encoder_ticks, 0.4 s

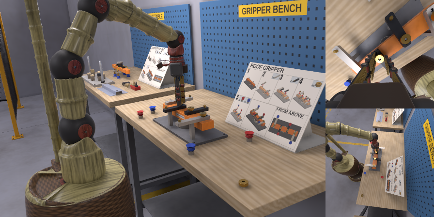R joints -17 1 24 92 0 62 54, 532 155 125, 0 0 -100, -59 -81 0, 28. Torso joints 80. Base. Camera -117 -1114 521, 39 88 -29, 90 -43 -8
1851,2057,2326,3098,2045,2756,2660,28,80,0,0,2048

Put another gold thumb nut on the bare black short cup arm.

1852,2058,2326,3098,2050,2756,3250,14,80,0,0,2048
